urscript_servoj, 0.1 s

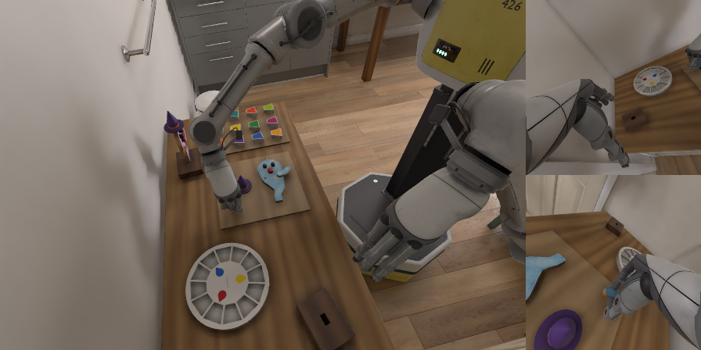R joints 90 18 -141 32 -161 -54 -93, 770 -120 41, 0 0 -100, 18 98 0, 6, tips 17 36 122, 18 68 124, 7 49 68, -11 46 60. L joints 42 31 -14 123 30 -116 40, 631 239 277, 0 0 -100, -100 0 0, 104, tips 9 10 133, 25 -112 135, 6 -113 135, -11 -113 131. Torso joints 744. Camera 886 307 689, -29 -57 -77, -85 52 -7
servoj([1.5713, 0.3195, -2.4679, 0.5626, -2.8095, -0.9360, -1.6175]) # right
rq_move(240) # right
set_thumb([0.017, 0.036, 0.122]) # right
set_index([0.018, 0.068, 0.124]) # right
set_middle([0.007, 0.049, 0.068]) # right
set_ring([-0.011, 0.046, 0.060]) # right
servoj([0.7326, 0.5357, -0.2522, 2.1392, 0.5292, -2.0169, 0.6989]) # left
rq_move(0) # left
set_thumb([0.009, 0.010, 0.133]) # left
set_index([0.025, -0.112, 0.135]) # left
set_middle([0.006, -0.113, 0.135]) # left
set_ring([-0.011, -0.113, 0.131]) # left
set_torso([0.744])

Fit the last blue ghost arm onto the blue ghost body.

servoj([1.6591, 0.3656, -2.4862, 0.7351, -2.7712, -0.8595, -1.6357]) # right
rq_move(255) # right
set_thumb([0.017, 0.044, 0.120]) # right
set_index([0.019, 0.060, 0.121]) # right
set_middle([0.007, 0.049, 0.067]) # right
set_ring([-0.011, 0.047, 0.060]) # right
